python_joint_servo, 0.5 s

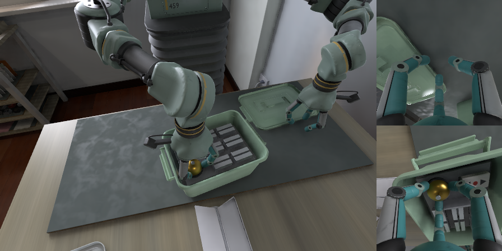R joints 89 5 -101 48 -114 96 45, 639 -54 109, 2 -1 -100, -86 51 -2, 41, tips 0 -30 146, 24 13 146, -24 13 146. L joints 68 52 -76 93 -137 105 18, 510 328 57, 0 0 -100, 98 18 0, 43, tips 0 28 147, 26 -15 147, -26 -15 147. Torso joints 328. Base. Camera 877 -65 554, -64 2 -76, 12 99 -7
right.servo_j([1.551, 0.087, -1.768, 0.843, -1.982, 1.672, 0.783])
right.gripper.move(0.041)
right.move_thumb(0.000, -0.030, 0.146)
right.move_index(0.024, 0.013, 0.146)
right.move_middle(-0.024, 0.013, 0.146)
left.servo_j([1.188, 0.901, -1.326, 1.630, -2.392, 1.840, 0.306])
left.gripper.move(0.043)
left.move_thumb(0.000, 0.028, 0.147)
left.move_index(0.026, -0.015, 0.147)
left.move_middle(-0.026, -0.015, 0.147)
torso.move(0.328)
base.move(0.000, 0.000, 0.000)

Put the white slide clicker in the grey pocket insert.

right.servo_j([1.549, 0.084, -1.768, 0.838, -1.982, 1.670, 0.783])
right.move_thumb(0.000, -0.032, 0.146)
right.move_index(0.026, 0.014, 0.146)
right.move_middle(-0.025, 0.014, 0.146)
left.move_index(0.025, -0.015, 0.147)
left.move_middle(-0.026, -0.015, 0.148)
